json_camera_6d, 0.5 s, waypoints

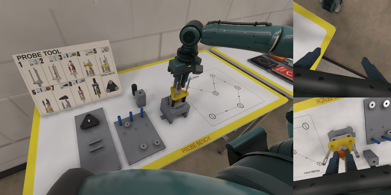R 138 -51 564, 0 70 72, -90 31 -30, 18. L -433 283 271, 0 70 72, -74 49 -47, 110. Base. Head -26 46. Camera 1359, 0 -70 -72
{"right": {"position": [0.138, -0.051, 0.564], "rotation": [0.426, 0.647, -0.632, -0.905, 0.305, -0.297], "gripper": 0.018}, "left": {"position": [-0.433, 0.283, 0.271], "rotation": [0.677, 0.526, -0.515, -0.736, 0.488, -0.469], "gripper": 0.110}, "base": [0.000, 0.000, 0.000], "head": [-0.450, 0.798]}

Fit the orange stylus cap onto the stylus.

{"right": {"position": [0.137, -0.049, 0.566], "rotation": [0.425, 0.648, -0.632, -0.905, 0.304, -0.297], "gripper": 0.000}, "left": {"position": [-0.433, 0.283, 0.271], "rotation": [0.677, 0.526, -0.515, -0.736, 0.488, -0.469], "gripper": 0.110}, "base": [0.000, 0.000, 0.000], "head": [-0.450, 0.798]}
